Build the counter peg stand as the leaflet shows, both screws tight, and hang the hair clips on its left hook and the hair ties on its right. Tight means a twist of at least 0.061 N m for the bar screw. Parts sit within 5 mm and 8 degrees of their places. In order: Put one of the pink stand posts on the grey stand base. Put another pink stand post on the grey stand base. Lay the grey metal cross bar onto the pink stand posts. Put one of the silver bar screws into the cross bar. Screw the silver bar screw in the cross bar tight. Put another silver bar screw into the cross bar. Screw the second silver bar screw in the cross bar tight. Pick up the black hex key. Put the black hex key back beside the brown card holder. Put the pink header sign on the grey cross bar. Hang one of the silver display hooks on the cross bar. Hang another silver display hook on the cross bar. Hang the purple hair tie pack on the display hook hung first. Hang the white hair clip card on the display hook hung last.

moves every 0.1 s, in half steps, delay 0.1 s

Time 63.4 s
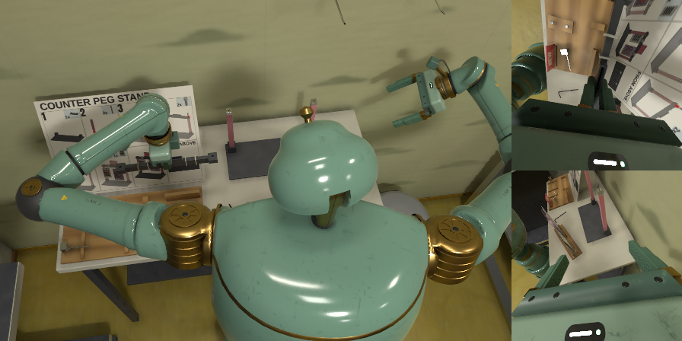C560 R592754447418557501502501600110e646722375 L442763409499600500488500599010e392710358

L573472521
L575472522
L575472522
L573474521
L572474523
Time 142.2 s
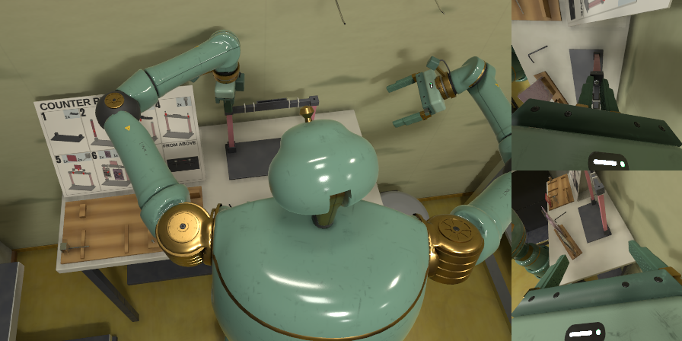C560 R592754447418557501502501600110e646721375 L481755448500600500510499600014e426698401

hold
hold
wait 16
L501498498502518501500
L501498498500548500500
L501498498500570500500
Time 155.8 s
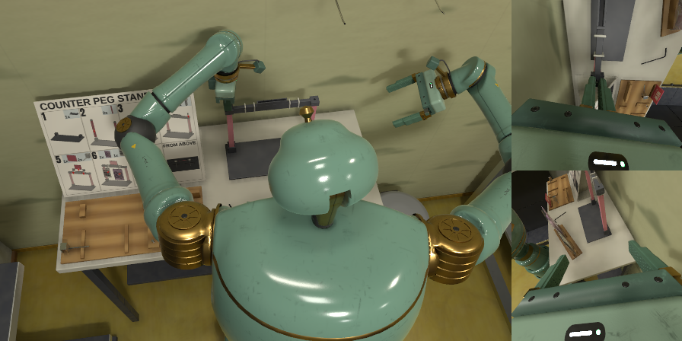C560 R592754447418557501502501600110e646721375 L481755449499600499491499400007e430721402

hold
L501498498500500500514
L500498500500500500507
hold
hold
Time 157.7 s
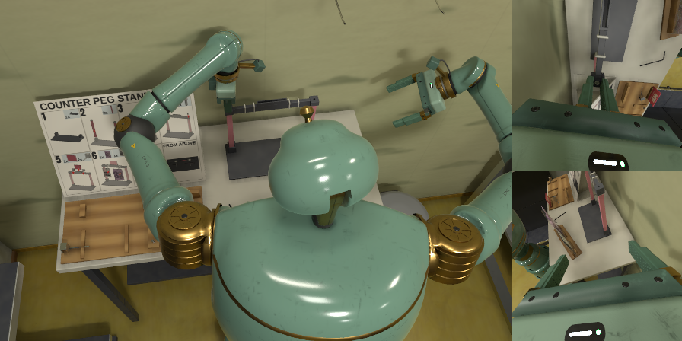C560 R592754447418557501502501600110e646721375 L481755449499600499503499400014e430720402

L500500500500438500500
L500498500502440501500
L501498498502454501500
L501498498500478500500
L499500497500494500500
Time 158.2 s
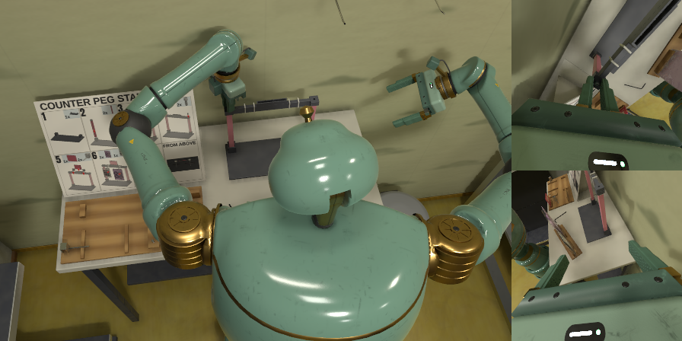C560 R592754447418557501502501600110e646721375 L481755449499600499554500416014e429715402

hold
L500498500
hold
hold
hold
L501500498500500500486
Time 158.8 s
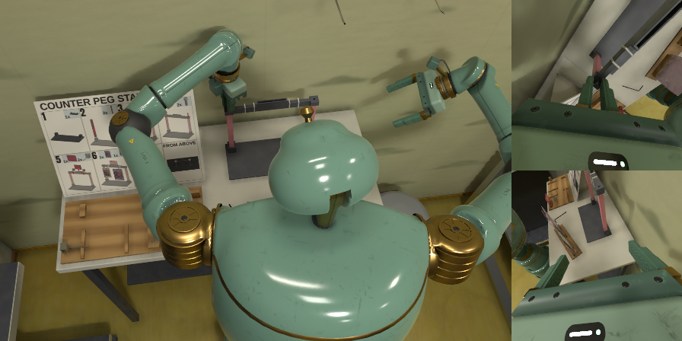C560 R592754447418557501502501600110e646721375 L481755450499600499556500417014e429715402

hold
hold
hold
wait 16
L498498499500506500500
L498498499500514500500
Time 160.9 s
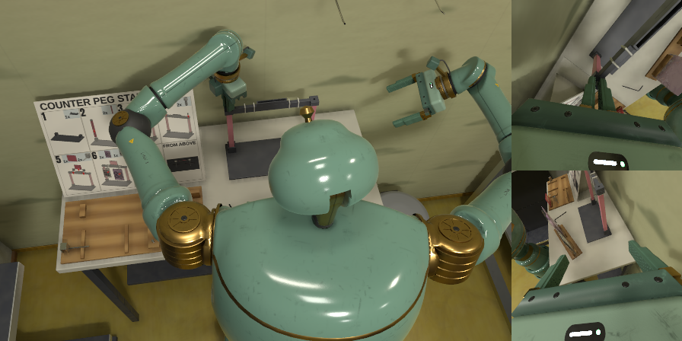C560 R592754447418557501502501600110e646721375 L481755449499600499556500417007e429715402

L501498498500518500500
L501498498500520500500
L500498500500520500500
L500498500500520500500
L501498498500522500500
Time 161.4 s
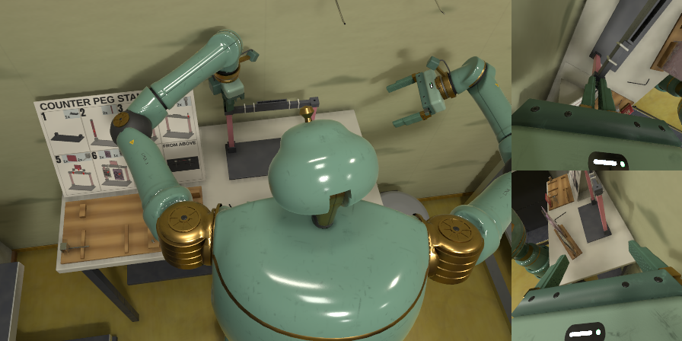C560 R592754447418557501502501600110e646721375 L481755449499600499541499409007e429716402

L499498497500522500500
L498498499500520500500
L500498500500520500500
L501500498500520500500
L499500497500520500500
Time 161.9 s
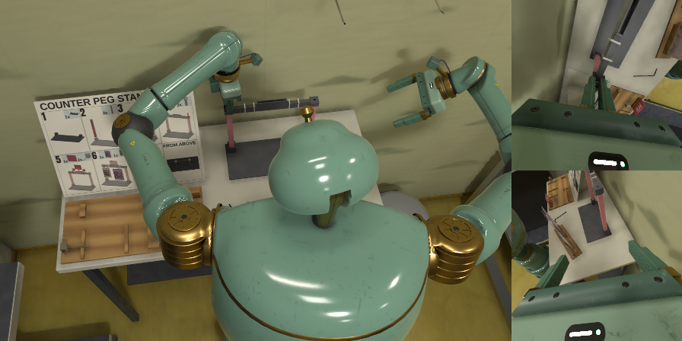C560 R592754447418557501502501600110e646721375 L481755449499600499522499403007e430718402

L499500497500520500500
L500500500500520500500
L500500500500520500500
L501500498500520500500
L501500498500522500500
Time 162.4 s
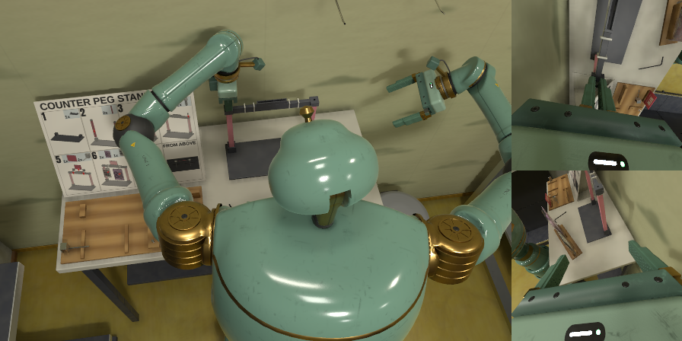C560 R592754447418557501502501600110e646721375 L481755449499600499504499400007e430719402

L500500500500522500500
L500500500500516500500
hold
hold
L501500498500500500515e494486500
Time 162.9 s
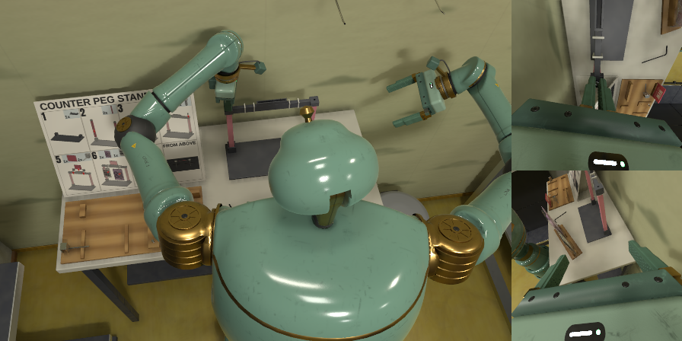C560 R592754447418557501502501600110e646721375 L481755449499600499490499400007e430720402

L501500498500500500507
hold
hold
hold
L498498499
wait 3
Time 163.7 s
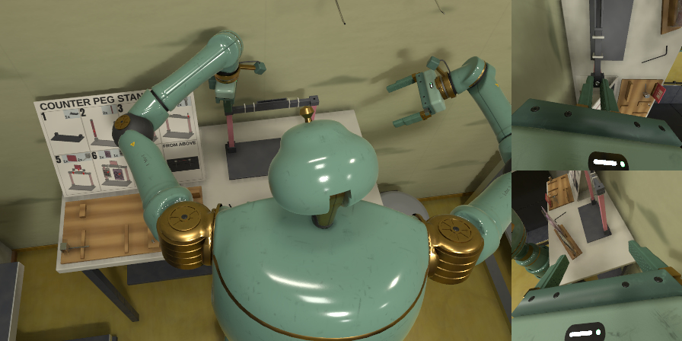C560 R592754447418557501502501600110e646721375 L481755449499600499490499400014e430718402

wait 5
L501498498501486498500
L501498496501470496500
L501498498501464498500
L501498498500466500500
L501498498500466500500
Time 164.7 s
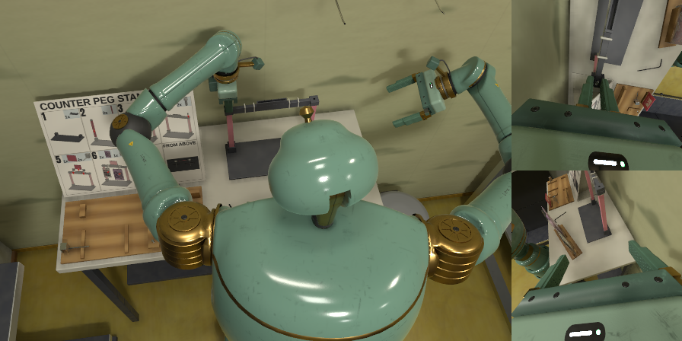C560 R592754447418557501502501600110e646721375 L481755449500600500511500401014e429717402

L499498497500466500500
L498498499500466500500
L500500500500466500500
L501500498500466500500
L501498498501466498500
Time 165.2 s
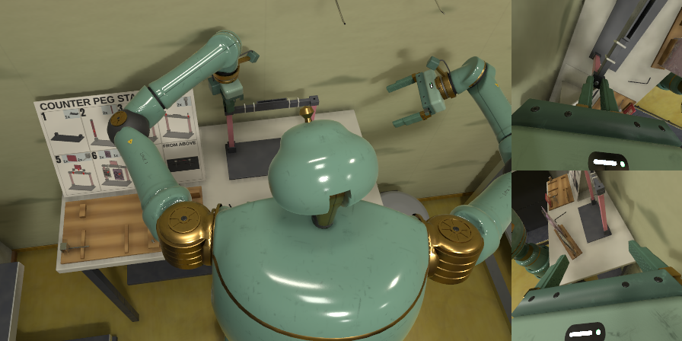C560 R592754447418557501502501600110e646721375 L481755449500600500542500409014e428715402

L501498498501466498500
L498500499500466500500
L498500499500466500500
L500498500500466500500
L501498498500466500500
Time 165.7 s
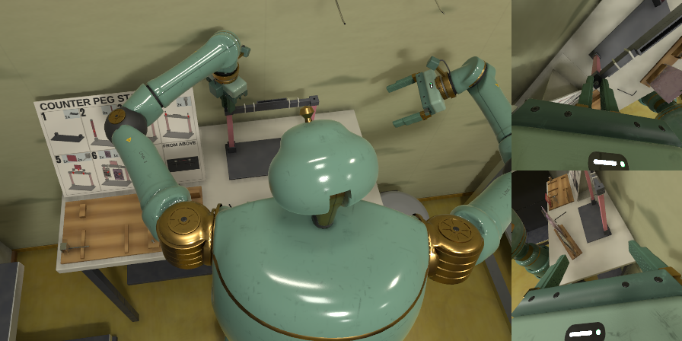C560 R592754447418557501502501600110e646721375 L481755449501600500569499428014e427713401

L501498498500466500500
L501498498500466500500
L500498500500466500500
L500500500500466500500
L498500499500466500500
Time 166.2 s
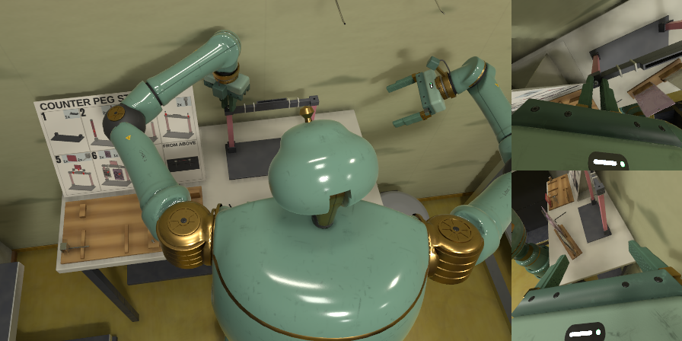C560 R592754447418557501502501600110e646721375 L481754449501600500589499454014e427710402

L499498497500466500500
L501498498500466500500
L501498498500466500500
L500500500500466500500
L500498500500466500500
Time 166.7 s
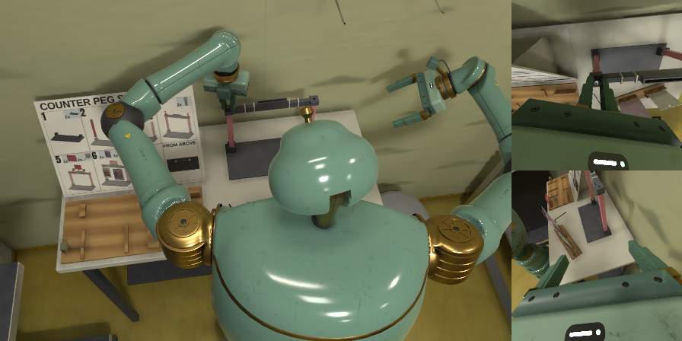C560 R592754447418557501502501600110e646721375 L481754449501600500599500484014e426708401

L501498498500466500500
L501500498500466500500
L501498498500466500500
L498498499500466500500
L498500499500466500500
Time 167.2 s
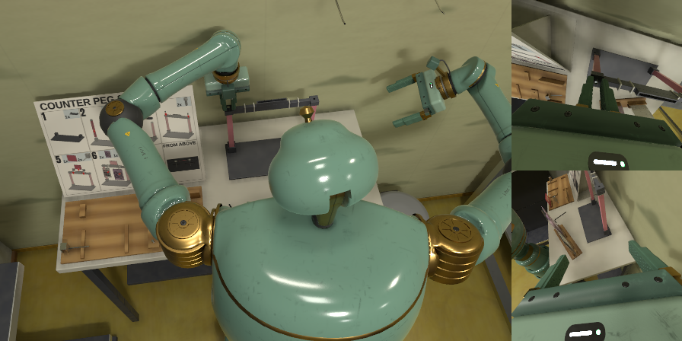C560 R592754447418557501502501600110e646721375 L481754449500600500599500517014e426705401

L500500500500466500500
L501498498500466500500
L501498498500466500500
L501500498500466500500
L500500500500464500500
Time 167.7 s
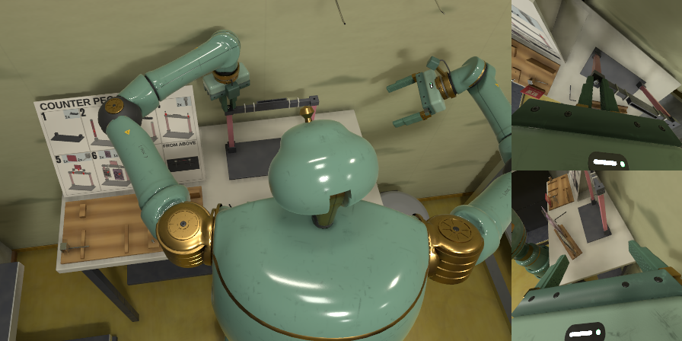C560 R592754447418557501502501600110e646721375 L481755449500600500588500548014e426703401

L500498500500466500500
L501498498500466500500
L501500498500466500500
L498500499500466500500
L498500499500468500500
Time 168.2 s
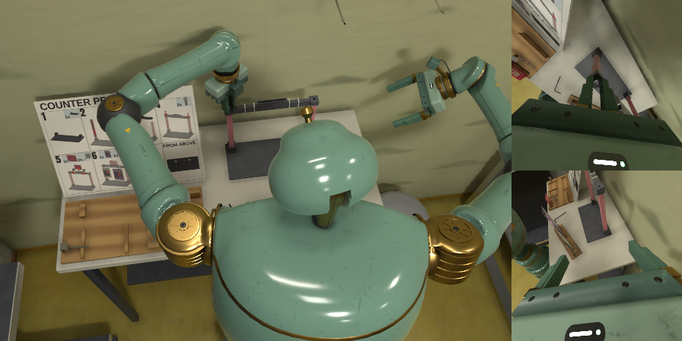C560 R592754447418557501502501600110e646721375 L481755449500600500568500574014e426701401

L501498498500480500500
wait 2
L498500499
hold
L498502499
L498502499
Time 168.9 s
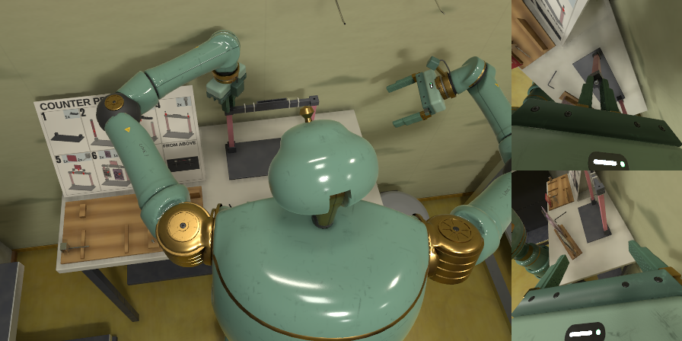C560 R592754447418557501502501600110e646721375 L480755449500600500558500581014e426700401

hold
hold
hold
L501500498500500500486
hold
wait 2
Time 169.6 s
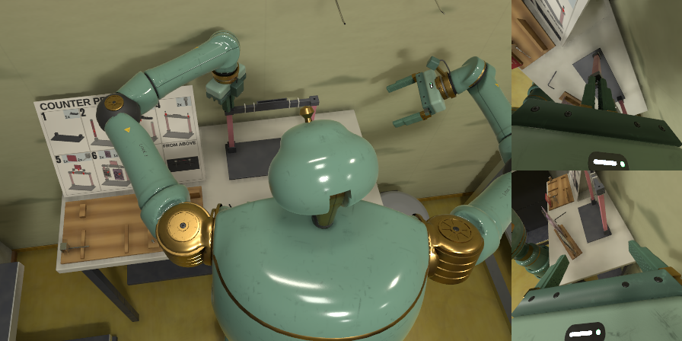C560 R592754447418557501502501600110e646721375 L480755449500600500558500581007e426700401

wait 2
L498500499500504500500
L498500499500506500500
L500500500500508500500
L501500498500508500500
L501500498500508500500
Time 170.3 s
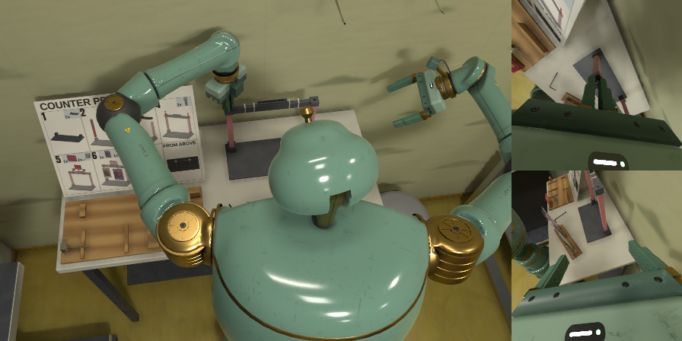C560 R592754447418557501502501600110e646721375 L480755449500600500562500578007e426701401

L500500500500508500500
L500500500500508500500
L500500500501508498500
L501500498501508498500
L501500498500508500500
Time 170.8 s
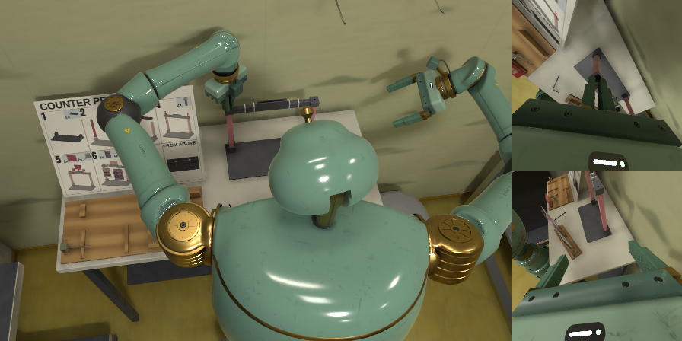C560 R592754447418557501502501600110e646721375 L480755449501600500568499574007e426701401

L501500498500508500500
L500498500500508500500
L498498499500508500500
L499500497500508500500
L501500498502508501500
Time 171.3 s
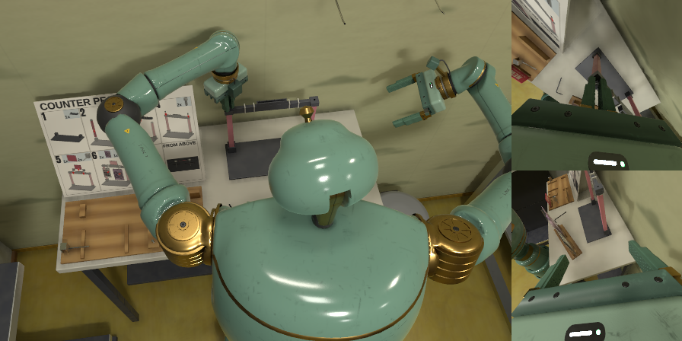C560 R592754447418557501502501600110e646721375 L480755449501600500573500568007e426702401

L500500500500508500500
L500498500500508500500
L501498498500508500500
L501498498500508500500
L499498497500508500500
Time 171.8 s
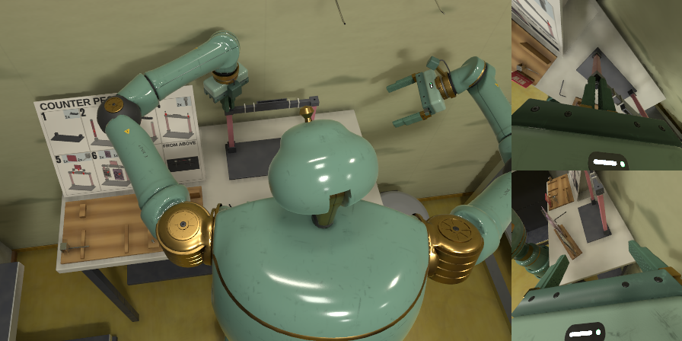C560 R592754447418557501502501600110e646721375 L480755449500600500578500563007e426702401

hold
L500498500
hold
hold
hold
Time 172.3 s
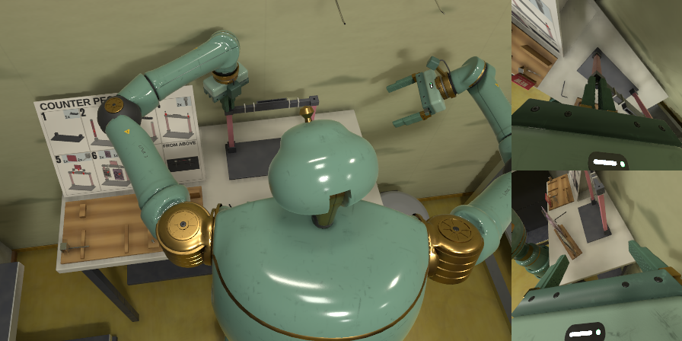C560 R592754447418557501502501600110e646721375 L480755449500600500580500560007e426703401

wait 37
L499498497500504500500
L499498497500516500500
L500498500500528500500
L500498500500532500500
L501498498500530500500
L501498498500530500500
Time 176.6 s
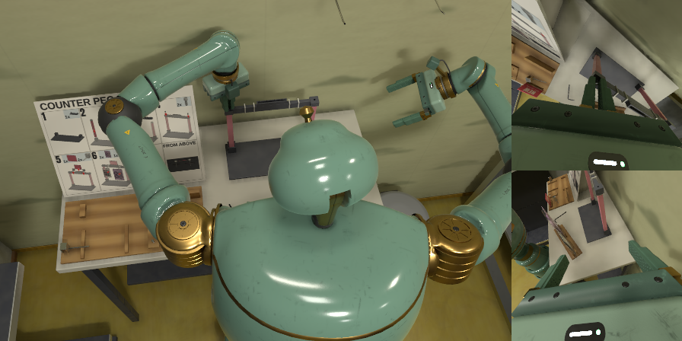C560 R592754447418557501502501600110e646721375 L480755449500600500589500546007e426704401

L501498498500532500500
L500498500500532500500
L501500498502530501500
L501500498503526499500
L501498498501520498500
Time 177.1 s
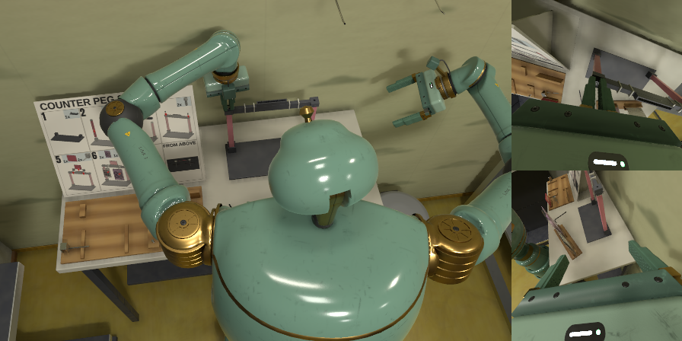C560 R592754447418557501502501600110e646721375 L480755449500600500598500519007e426706401

L500498500498514499500
L500500500500510500500
L501500498500510500500
L499500497500510500500
L500500500500510500500
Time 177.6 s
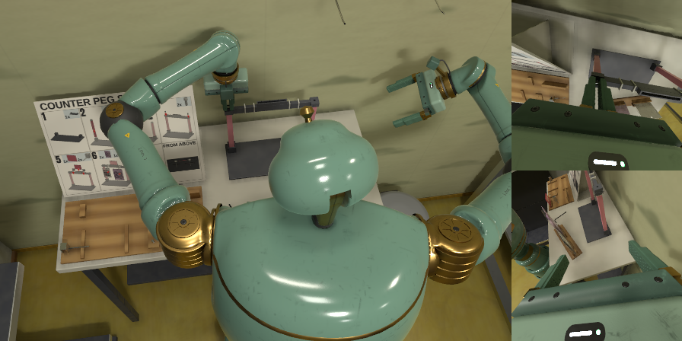C560 R592754447418557501502501600110e646721375 L480755449501600500600499505007e426707401

L500500500500510500500
L501500498500512500500
L501500498500512500500
L501498498500510500500
L500498500500510500500
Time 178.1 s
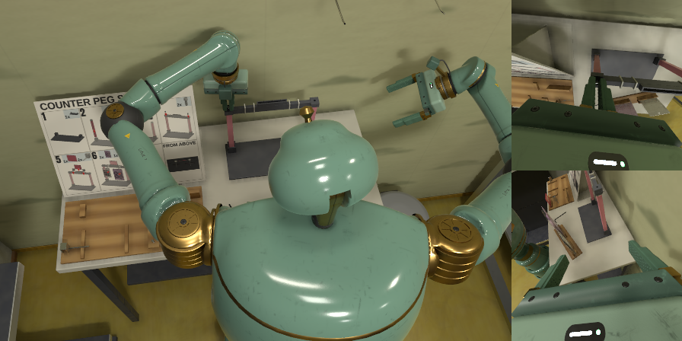C560 R592754447418557501502501600110e646721375 L480755449501600500600499495007e426708401

L500498500500510500500
L501498498500510500500
L501498498500510500500
L500498500500512500500
L500498500500512500500
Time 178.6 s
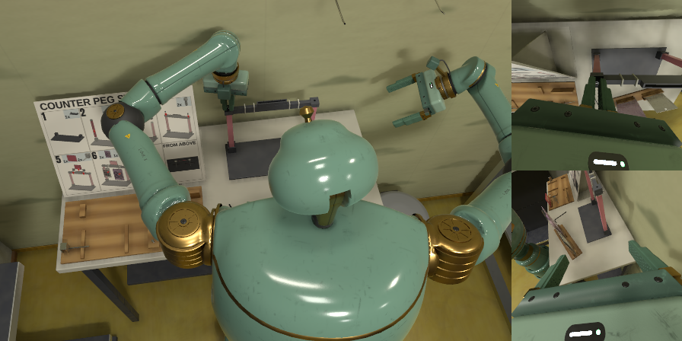C560 R592754447418557501502501600110e646721375 L480755449501600500599499486007e427708401

L501498498502510501500
L501498498502514501500
L501498498500522500500
L500498500500528500500
L500498500501526498500
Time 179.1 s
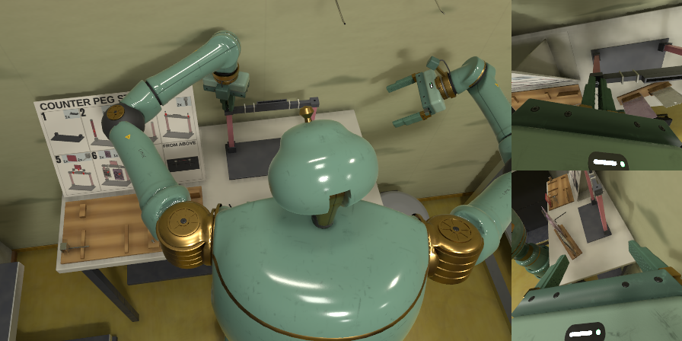C560 R592754447418557501502501600110e646721375 L481755449500600500596500472007e427709402

hold
L501498498500504500500
hold
hold
L501498498500512500500
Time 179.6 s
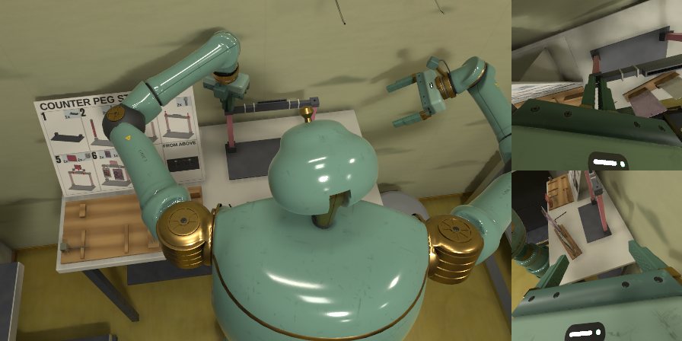C560 R592754447418557501502501600110e646721375 L481755449501600500592499461007e427710401

L501498498500538500500
L500498500500562500500
L500500500500572500500
L499500497500572500500
L499500497500572500500
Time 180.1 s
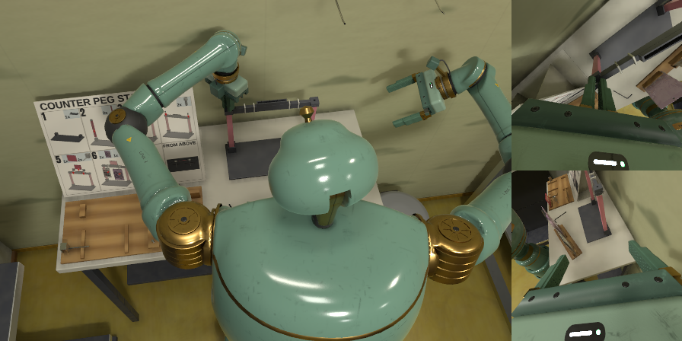C560 R592754447418557501502501600110e646721375 L481755449501600500570499428007e427713402

L500500500500572500500
L500500500500572500500
L501500498500572500500
L501500498500560500500
L501500498500532500500
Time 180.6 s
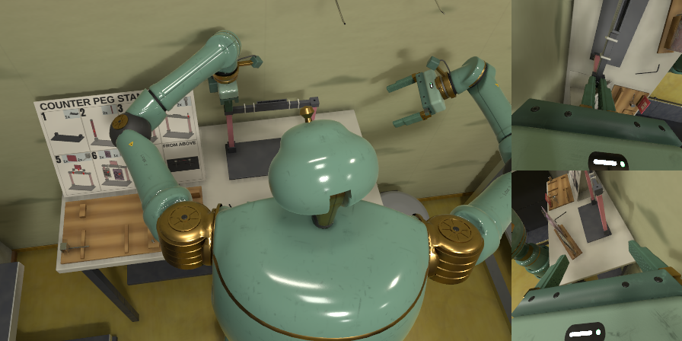C560 R592754447418557501502501600110e646721375 L481755449500600500509499400007e429718402

hold
hold
L500498500500500500514
L500498500500500500507
hold
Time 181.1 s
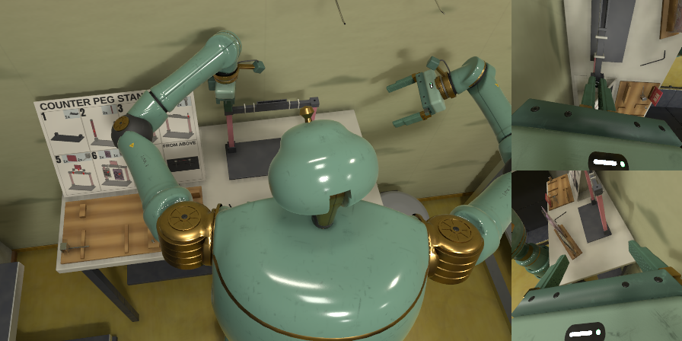C560 R592754447418557501502501600110e646721375 L481755449500600499495499400014e429719402

hold
L499500497
hold
hold
hold
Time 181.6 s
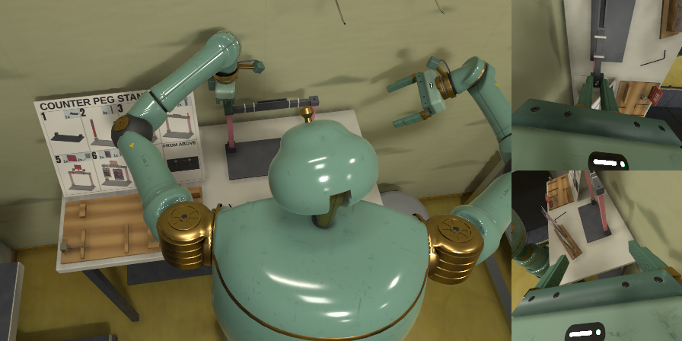C560 R592754447418557501502501600110e646721375 L481755449500600499495499400014e429719402

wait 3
L500498500500490500500
L500498500500466500500
L501498498500446500500
L501498498500440500500
L501500498500440500500
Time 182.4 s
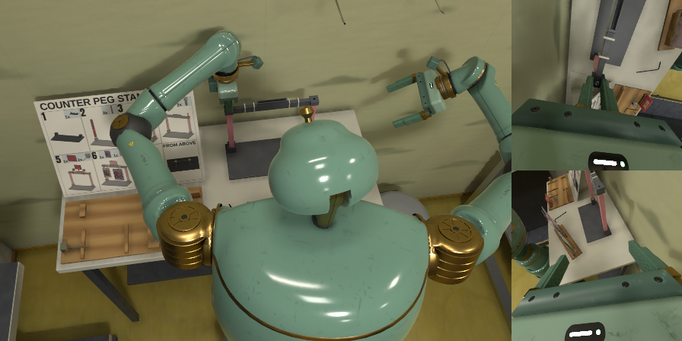C560 R592754447418557501502501600110e646721375 L481755449500600499518499402014e428717402

L498498499500438500500
L498498499500438500500
L501498498500440500500
L501500498500440500500
L501498498500438500500
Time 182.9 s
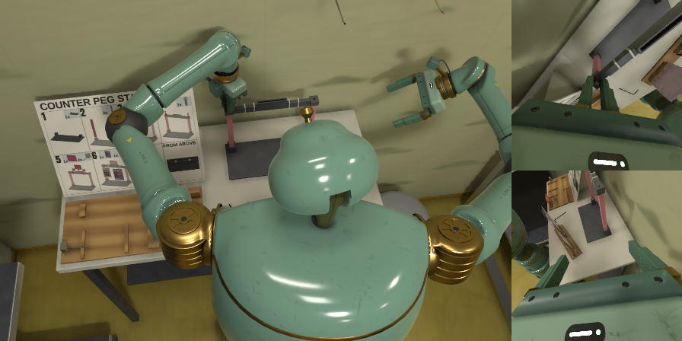C560 R592754447418557501502501600110e646721375 L481755449500600499569499427014e427713402

L501498498500438500500
L500498500500440500500
L500500500500440500500
L499500497500438500500
L499498497500438500500
